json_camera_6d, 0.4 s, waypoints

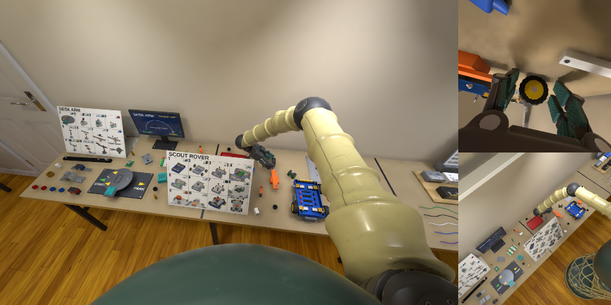R 253 55 1126, 76 50 40, 12 -73 67, 66. Base. Camera 1672, 0 -67 -74
{"arm": {"position": [0.253, 0.055, 1.126], "rotation": [-0.633, 0.466, 0.618, 0.122, -0.729, 0.674], "gripper": 0.066}, "base": [0.000, 0.000, 0.000]}

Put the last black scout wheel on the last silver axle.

{"arm": {"position": [0.253, 0.050, 1.120], "rotation": [-0.898, 0.203, 0.390, 0.127, -0.729, 0.673], "gripper": 0.066}, "base": [0.000, 0.000, 0.000]}
